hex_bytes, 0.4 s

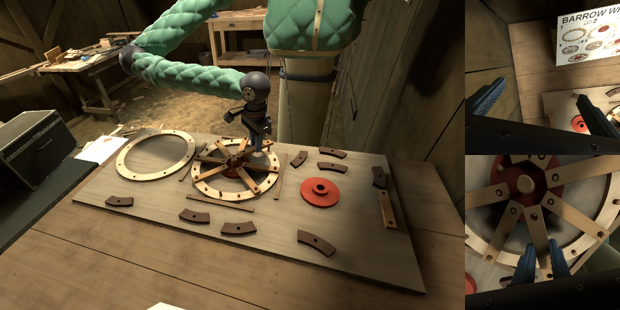R 41 465 589, 0 100 0, -45 0 89, 21. L 272 100 38, -6 98 -19, -79 7 61, 110. Camera 531, -6 64 76, 100 9 0

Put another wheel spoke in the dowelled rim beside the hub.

7EC7EF8648008007FFFFF7FD7FB8008008007FF000
